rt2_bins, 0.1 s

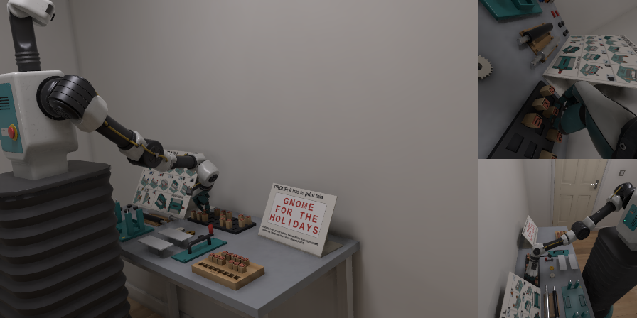R 610 -41 40, 33 -3 -94, 9 100 0, 5, tips 15 32 124, 16 60 125, 7 43 73, -10 41 64, -22 40 58. Base. Camera -597 -1271 595, 75 63 -20, 63 -77 -8

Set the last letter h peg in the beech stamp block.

0 128 128 132 128 128 128 255 128 128 128 128 128 128 128 128 127 128 128 127 128 128 128 128 128 128
